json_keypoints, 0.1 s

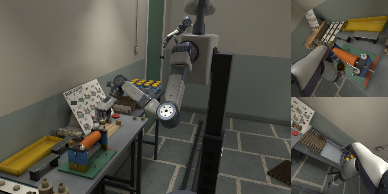R 340 -422 515, 0 0 -100, 100 0 0, 96, tips 15 -12 123, 21 106 124, 4 106 125, -13 107 122, -28 104 102. L 402 449 199, 0 0 -100, -45 -89 0, 12, tips 14 -28 124, 15 -66 125, 6 -45 63, -10 -43 56, -22 -42 51. Base. Camera -241 1412 701, 37 -88 -30, -91 -40 4
{"right": {"points": [340.0, -422.3, 635.3, 282.1, -422.2, 515.3, 398.1, -422.3, 515.4], "thumb": [15.0, -12.0, 123.1], "index": [21.1, 105.7, 124.2], "middle": [4.0, 106.2, 125.3], "ring": [-12.5, 106.7, 121.6], "little": [-28.1, 104.4, 102.2]}, "left": {"points": [402.5, 448.8, 318.6, 395.0, 434.4, 198.6, 409.6, 463.2, 198.6], "thumb": [13.7, -28.1, 124.0], "index": [14.9, -65.6, 125.0], "middle": [6.1, -45.2, 62.9], "ring": [-10.3, -43.1, 56.1], "little": [-21.7, -41.8, 51.0]}, "base": [0.0, 0.0, 0.000]}

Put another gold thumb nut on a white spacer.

{"right": {"points": [340.2, -422.4, 635.3, 282.2, -422.5, 515.3, 398.2, -422.5, 515.2]}, "left": {"points": [400.6, 499.0, 319.1, 396.5, 490.2, 199.0, 404.6, 508.5, 199.1], "thumb": [15.0, -41.3, 120.8], "index": [16.5, -52.8, 121.2], "middle": [6.1, -44.5, 62.6], "ring": [-10.5, -43.4, 55.9], "little": [-20.9, -40.9, 51.8]}}
